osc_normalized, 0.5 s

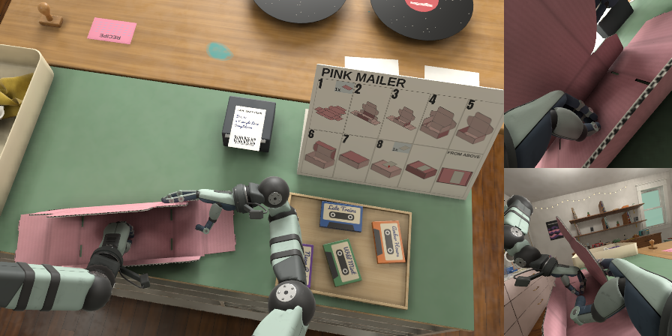R 507 -125 98, -68 65 -34, 59 76 26, 81, tips 14 17 91, 20 109 93, 3 115 97, -14 110 93. L 491 23 17, 18 0 -98, -98 -1 -18, 3, tips 13 -32 104, 17 -47 106, 3 -47 105, -10 -47 102. Base. Camera 224 -263 1100, 38 0 -92, 1 -100 1

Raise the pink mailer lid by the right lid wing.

[-0.148, 0.020, -0.105, 0.011, -0.234, -0.030, -0.99, 0.000, 0.000, 0.000, 0.005, 0.024, -0.021, -0.001, -0.009, -0.001, 0.005, 0.006, -0.008, -0.026, -0.009, 0.000, -0.006, -0.137, -0.057, 0.71, 0.000, 0.006, 0.003, 0.000, 0.000, 0.000, 0.000, 0.000, 0.000, 0.000, 0.000, 0.000, 0.000, 0.000, 0.000]
